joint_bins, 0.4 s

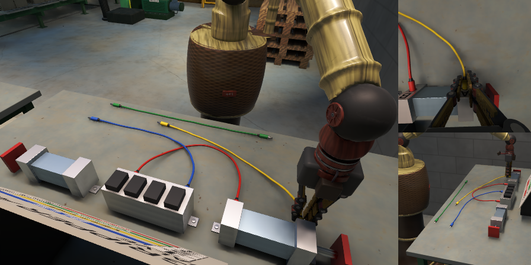R joints -6 60 12 51 1 58 25, 811 82 55, -3 1 -100, 34 94 0, 12. Torso joints 307. Camera 1090 -160 518, -78 3 -63, 3 100 2

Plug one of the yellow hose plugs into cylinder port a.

127 120 133 138 128 121 130 0 128
